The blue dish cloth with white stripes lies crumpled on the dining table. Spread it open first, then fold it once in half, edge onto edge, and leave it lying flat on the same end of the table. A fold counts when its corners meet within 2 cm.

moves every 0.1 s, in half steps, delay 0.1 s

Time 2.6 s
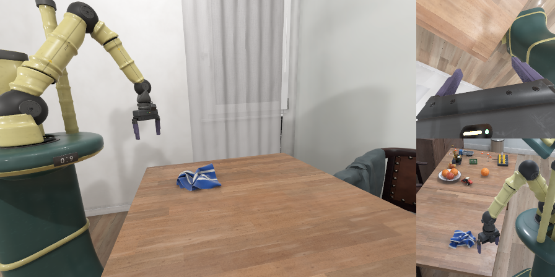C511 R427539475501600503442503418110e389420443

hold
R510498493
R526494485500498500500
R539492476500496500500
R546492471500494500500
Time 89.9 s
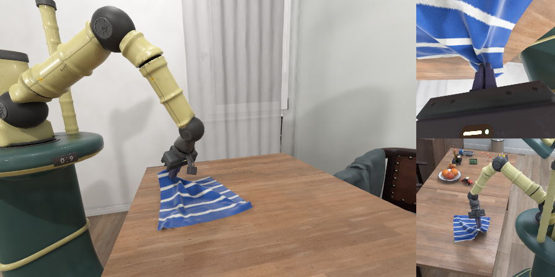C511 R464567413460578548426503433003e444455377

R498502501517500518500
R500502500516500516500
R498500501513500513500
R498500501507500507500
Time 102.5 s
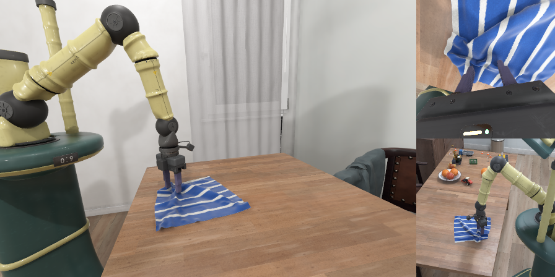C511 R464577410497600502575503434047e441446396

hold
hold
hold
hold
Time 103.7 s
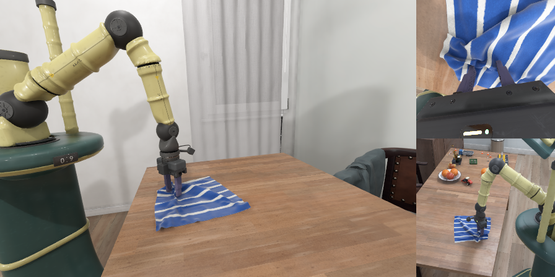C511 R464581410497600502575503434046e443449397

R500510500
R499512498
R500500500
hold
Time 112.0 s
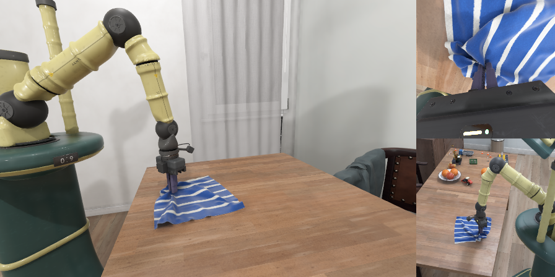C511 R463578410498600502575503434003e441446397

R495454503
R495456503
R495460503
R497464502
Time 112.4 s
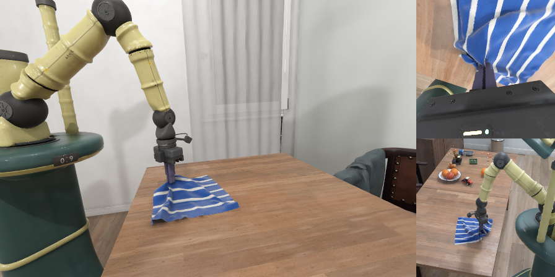C511 R462569411498600502575502434003e436439395

R498470501
R500482500
hold
hold
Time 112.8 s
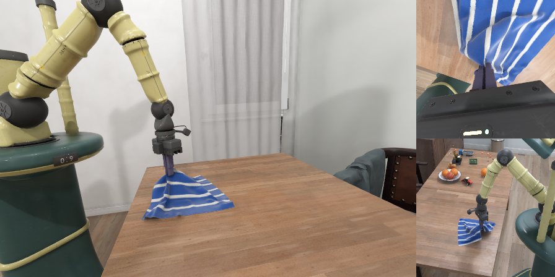C511 R461562412498600501575502434003e432434393

hold
hold
hold
hold
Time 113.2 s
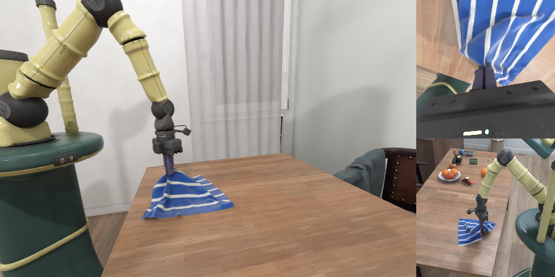C511 R461562412498600502575502434003e432434393

hold
hold
hold
hold
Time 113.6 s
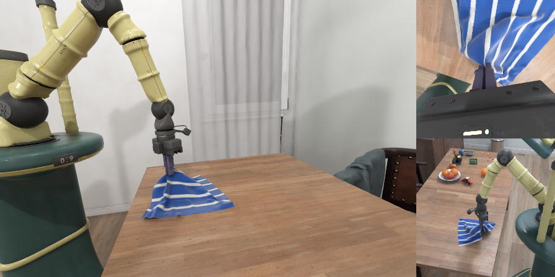C511 R461562412498600501575502434003e432434393

hold
hold
hold
hold
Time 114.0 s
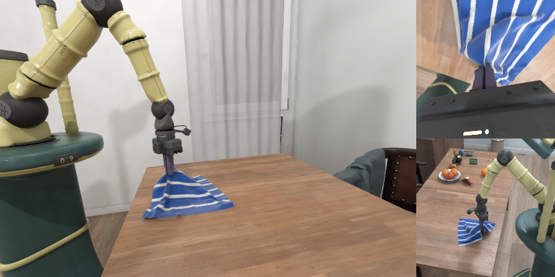C511 R461562412498600501575502434003e432434393

hold
hold
hold
hold
hold
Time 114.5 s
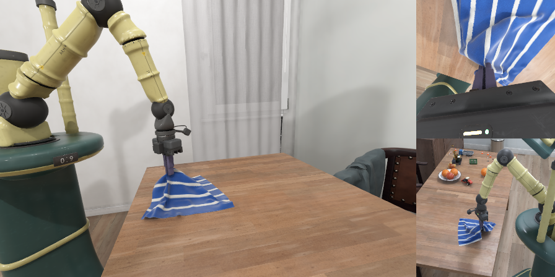C511 R461562412498600501575502434003e432434393

hold
hold
R497500499501500502500
R497500499502494506500
R500500500505490511500
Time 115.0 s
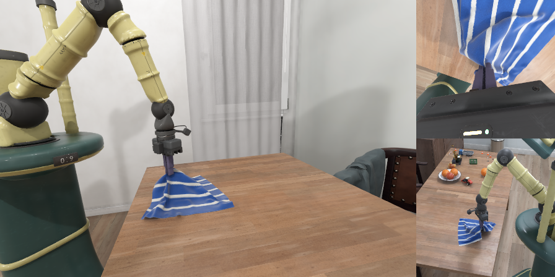C511 R461562412498600502575503434003e432434392

R503498501509488513500
R502498499510486515500
R500498500510484515500
R498500501511484517500
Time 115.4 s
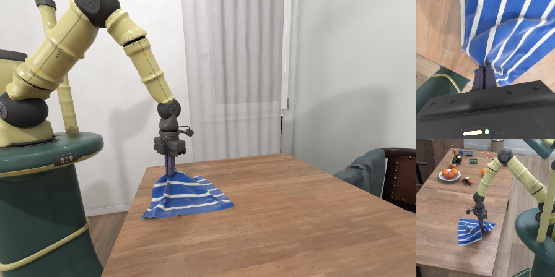C511 R462562411488599506580513442003e434438383

R500500500511484517500
R500500500512482518500
R497498499511480519500
R499498498509480520500
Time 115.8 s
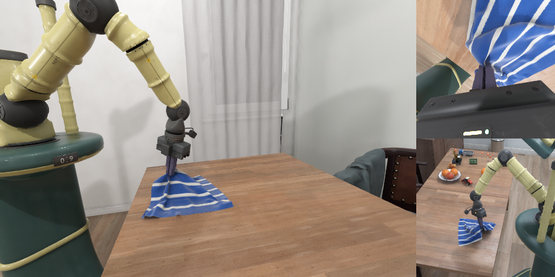C511 R461562411475596513584528455003e437445373

R500500500507480522500
R500500500507480522500
R500500500506480523500
R500500500506480523500
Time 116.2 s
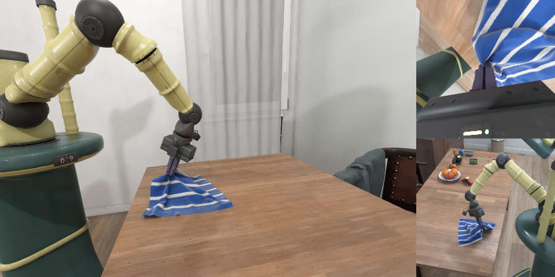C511 R462562411456589514584546472003e441454368

R499500503506480523500
R498498501506480523500
R498498501503482522500
R500500500502482521500
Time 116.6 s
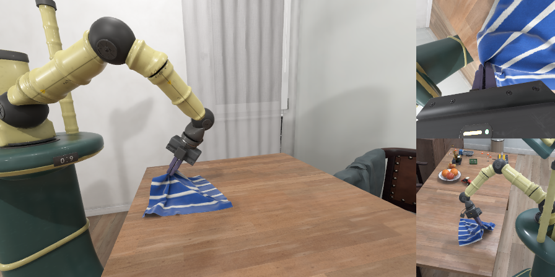C511 R462561411440579510578561487003e446464369

R500500500502482521500
R499500498501482519500
R500500500500484517500
R500500500500484517500
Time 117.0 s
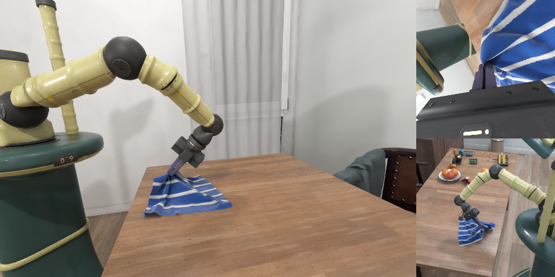C511 R462561411428569502569572497003e451472374

R500500500500486517500
R498500501500488514500
hold
hold
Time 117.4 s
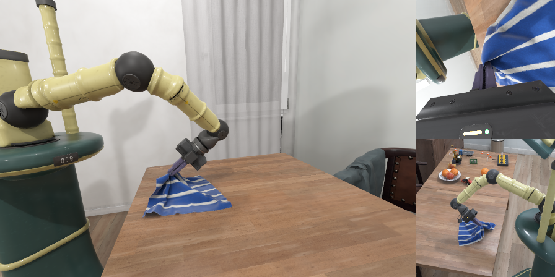C511 R462562411421561495560580504003e453480379

hold
hold
R500498500
hold
hold
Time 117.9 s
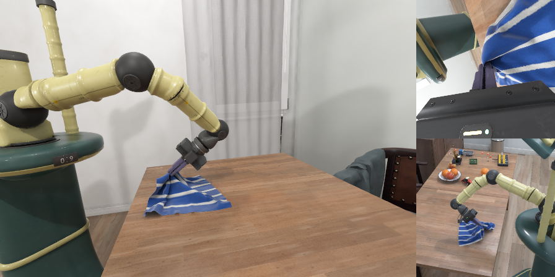C511 R462561411421561495561579504003e453480379

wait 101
R500500500500506500500
R498502501500516500500
R499502498500520500500
R500500500500522500500
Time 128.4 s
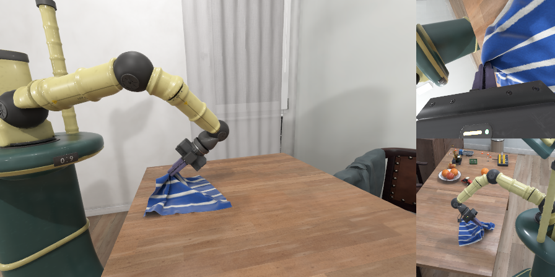C511 R462562411421561501561579499003e453480378

R501502502500526500500
R502504499502528499500
R504506499501528497500
R506506498499528498500
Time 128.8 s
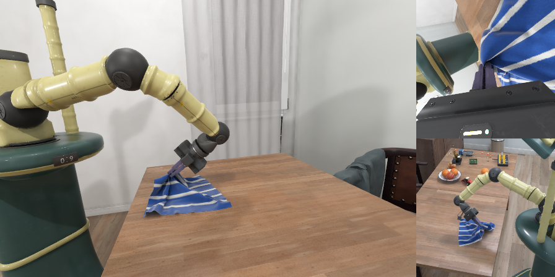C511 R462562411422561514560579489003e452479372

R507508500499530498500
R511510498499532496500
R514516495498530494500
R517522493497530495500
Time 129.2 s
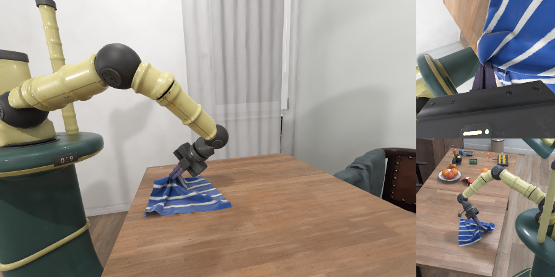C511 R465565411430563532558577474003e450478365

R522524493497530495500
R523524491496528493500
R522522490494520492500
R522522490494512492500
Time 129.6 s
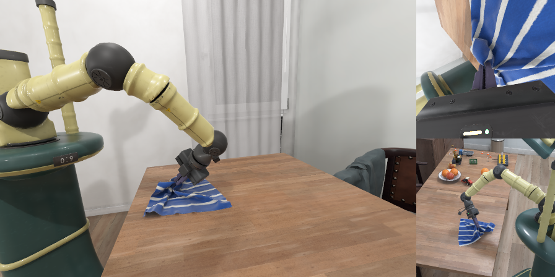C511 R469570409440567544554574459003e448480360

R524522489494508492500
R524520489494506492500
R522518490494504492500
R520516491496504493500
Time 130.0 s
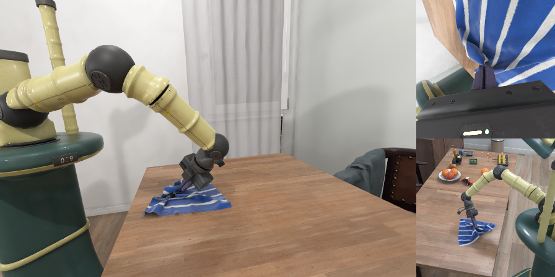C511 R474574406447572544555569453003e448481359

R514508495497504495500
R504502499
hold
hold
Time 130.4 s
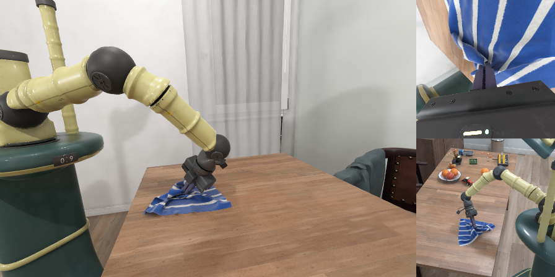C511 R476576405450575544556566451003e448482359

R497496502500500500514
R493490504500500500525
R495486506
R496482505500500500506
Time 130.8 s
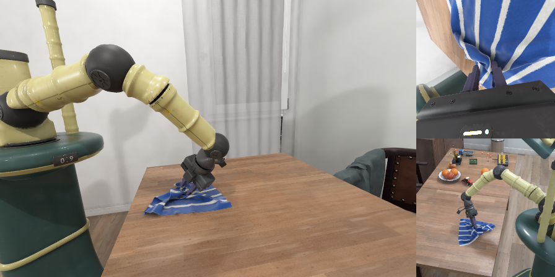C511 R476575406450575544556566451028e448480359

R502478499e496490493
R507474496
R505482494
hold
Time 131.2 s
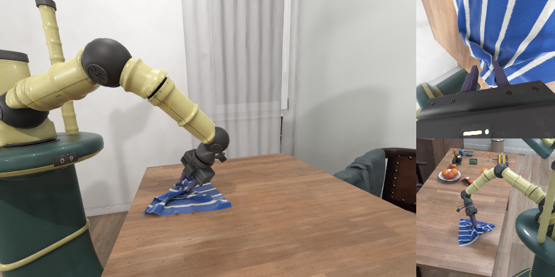C511 R476570406450575544556566451034e447478358

R500500500
hold
R500500500500500500504
R500494500495500496500
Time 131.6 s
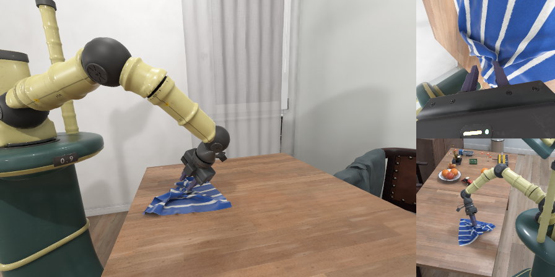C511 R476570405450575544556566451034e447477358

R501488497490500490505
R501484497487500485500
R499482496485500481506
R498480494484500480500
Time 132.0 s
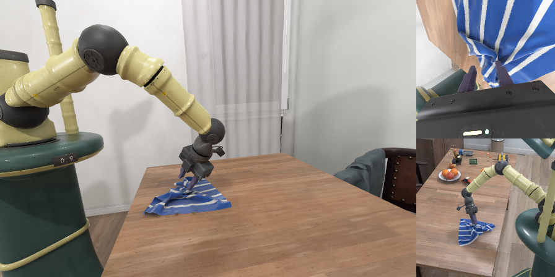C511 R476568405455580539560559447043e446471360

R496478493481500476506
R491476494480500477500
R487476495480500477506
R479478497479500476500
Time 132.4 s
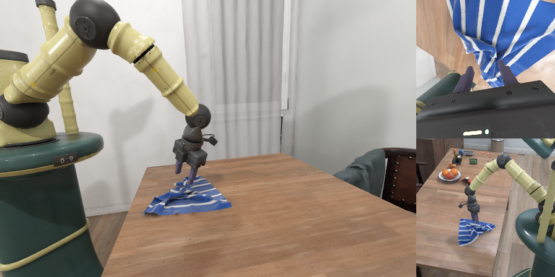C511 R475563404471592525569538439061e441456364

R468478500480500477505
R458478502481498479500
R453480503484498480504
R452482504485500481500
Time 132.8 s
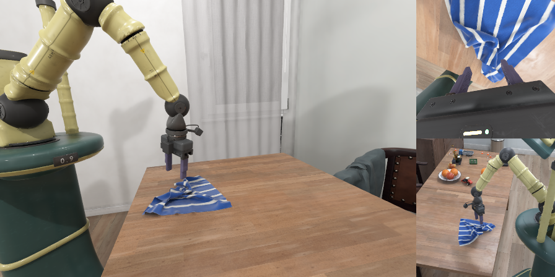C511 R467559404487599510574516435070e434440375

R455484504486500483500
R471490503490500490500
R488496501
R499500498
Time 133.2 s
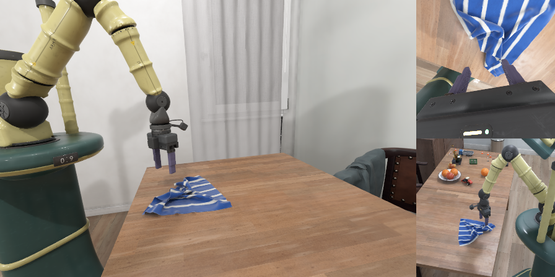C511 R459556406497600502575503434070e427430387

hold
hold
hold
R507510510500500500487
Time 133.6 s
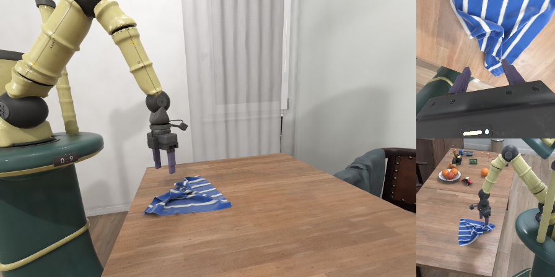C511 R459556406497600502575504434070e427430388

R512522521499498498468
R514530527
R512536525500496500475
R513540523
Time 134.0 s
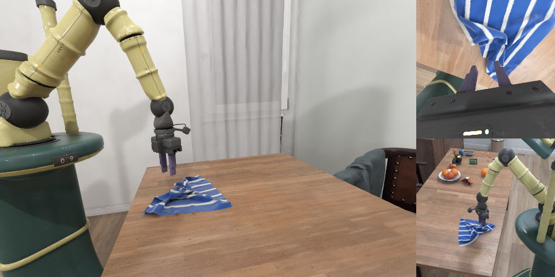C511 R461561409497600501576503435038e431433392

R511542519500496500491
R506542515500496500500
R502542511500496500492
R503540505500496500500
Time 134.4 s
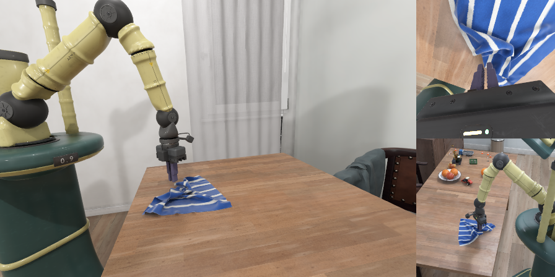C511 R463571414497600501578503438000e437440396

R502534503500496500500
R498520501
R500506500
hold
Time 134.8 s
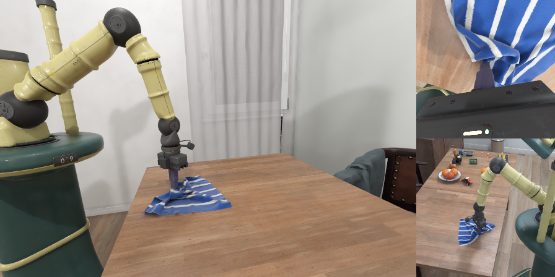C511 R464577414496600501579504439000e441446399

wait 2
R499504498
R499508498
R500510500
R500510500
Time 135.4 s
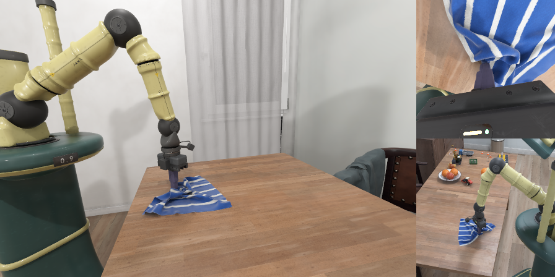C511 R464578414497600501579504439000e441447399

R498512501
R498512501
R500512500
R500510500
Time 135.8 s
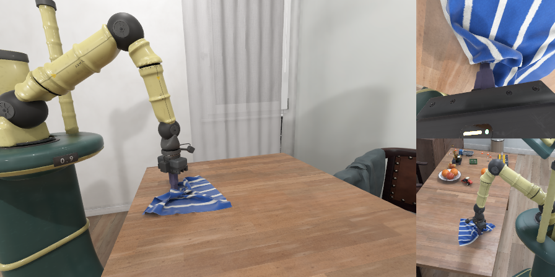C511 R464581414496600501579504439000e443449400

R500510500
R500510500
R500500500
hold
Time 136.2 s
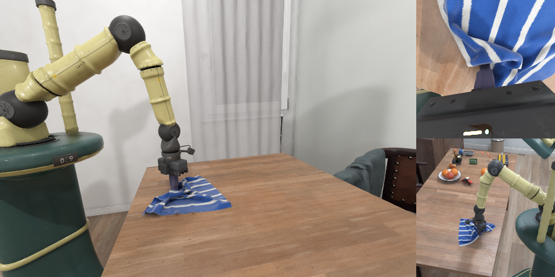C511 R464582414497600501579503439000e443450401

hold
hold
R500500500
hold
hold
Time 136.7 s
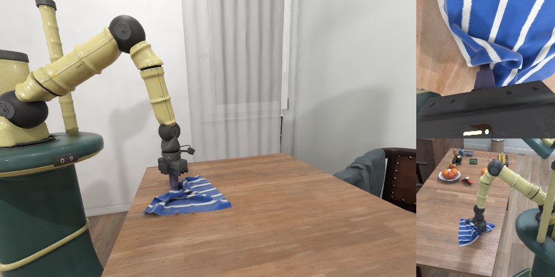C511 R464582414497600501579503439000e443450401

R497500502500498500500
R490502507500496500500
R484502508500496500500
R482500510502494499500
R482502512502494499500
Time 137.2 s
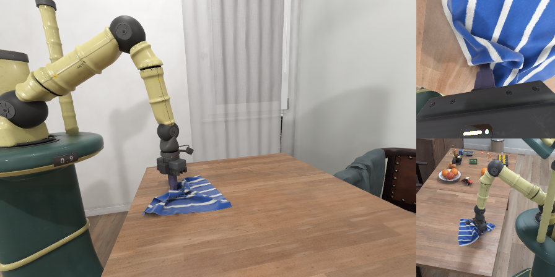C511 R462582415497600501581503441000e443450402

R482502512500494500500
R479502512500494500500
R477502513500494500500
R476502514500492500500
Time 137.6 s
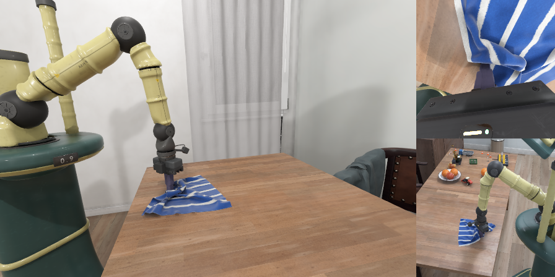C511 R458582418497600501583503445000e442449406

R475502512500492500500
R476502514500492500500
R475502512500492500500
R476502514500490500500
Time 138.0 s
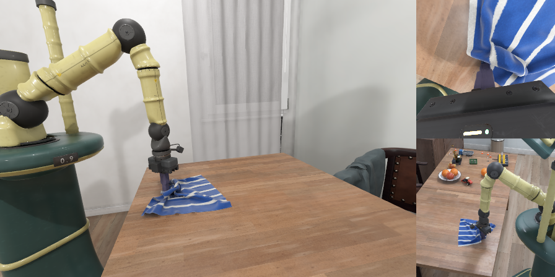C511 R453582421498600501586503449000e440448412

R473502514500488500500
R473502514500486500500
R473502514500484500500
R473502514500482500500
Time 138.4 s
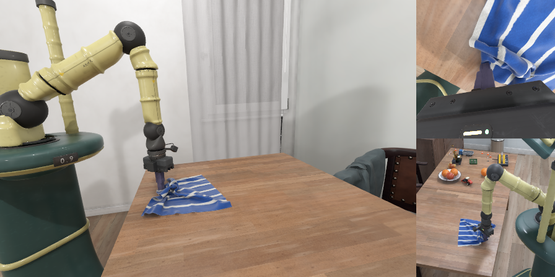C511 R448582423498600501590502456000e438447419

R473502514500484500500
R475502512500484500500
R473502511498484501500
R473502511499484503500
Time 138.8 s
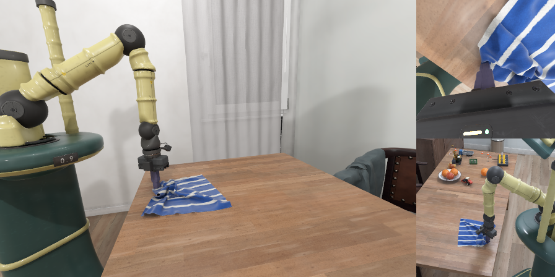C511 R442582426498600500595502468000e435447426

R476502511501484502500
R478502510500486500500
R477502509500486500500
R477502509500488500500
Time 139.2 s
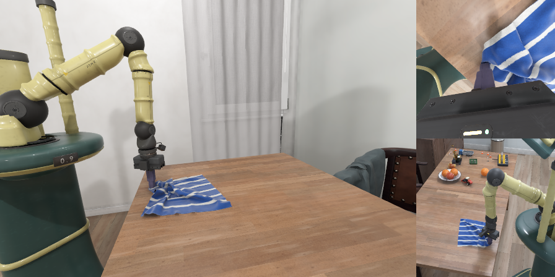C511 R438582428498600500598502478000e433447432

R478502507500488500500
R481502508500488500500
R483502507500490500500
R489502505501494502500
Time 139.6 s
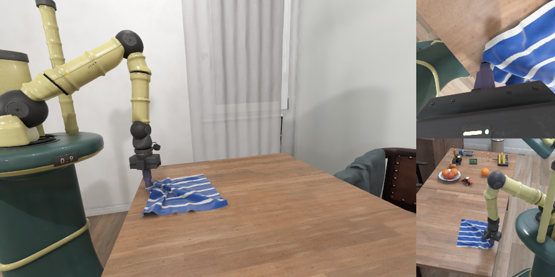C511 R433582430498600500599502488000e430447437

hold
R498502501
hold
hold
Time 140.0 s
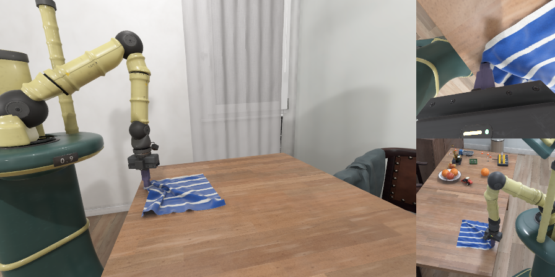C511 R431582431497600500600502491000e429447438

R500492500
R500478500
R503472501
R509470499500498500500
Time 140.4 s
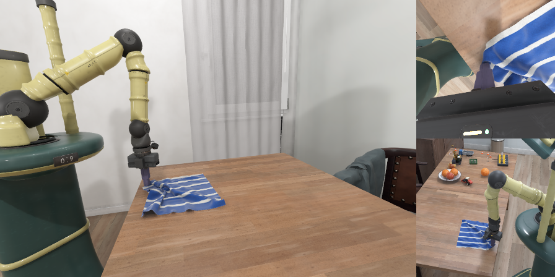C511 R431581431497600500600503491000e429445437

R519474499500496500500
R528476498499496498500
R532482498
R533486499500498500500
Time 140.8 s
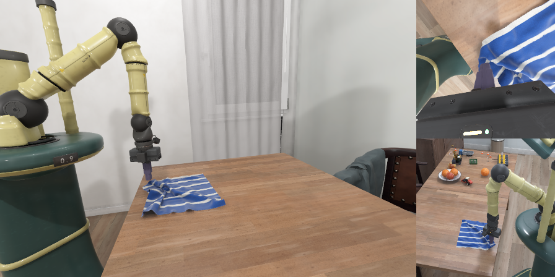C511 R434575431498600500600502493000e428439429

R525492498
R511498498500498500500
hold
hold
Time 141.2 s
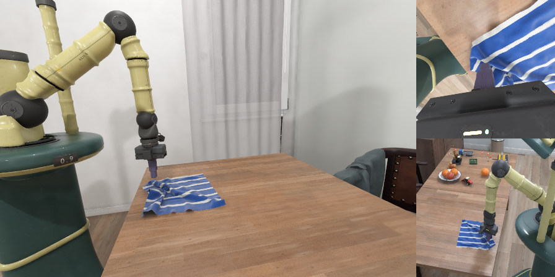C511 R440572430498600499600502494000e430438422

R500510493
R500520486
R500526483
R500524486
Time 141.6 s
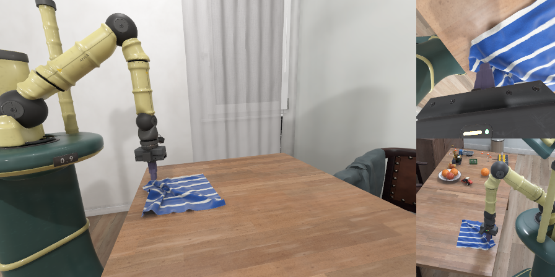C511 R440575428498600499600502495000e431440423

R499514491
hold
hold
R500500500
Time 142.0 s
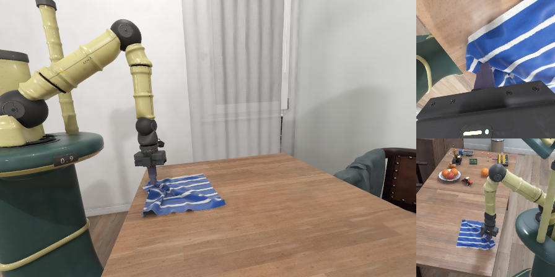C511 R440578426498600499600502495000e433443426

R502504499
R502508499
R500510500
R498512501
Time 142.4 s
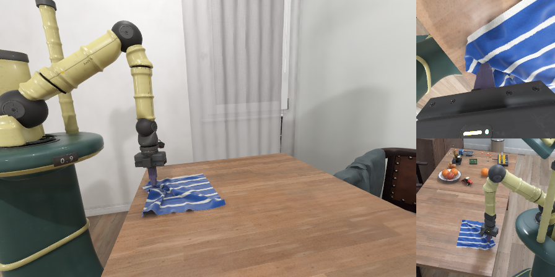C511 R440579426498600499600502495000e433444426

R500510500
R500510500
R500512500
R500512500
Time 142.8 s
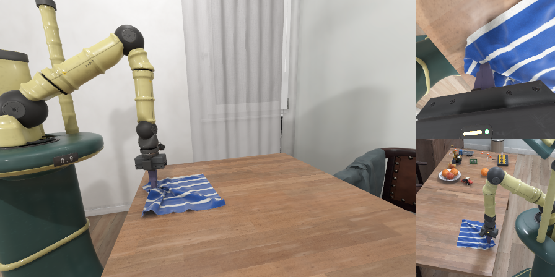C511 R440582426498600499600502495000e434446428

R500500500
hold
hold
hold
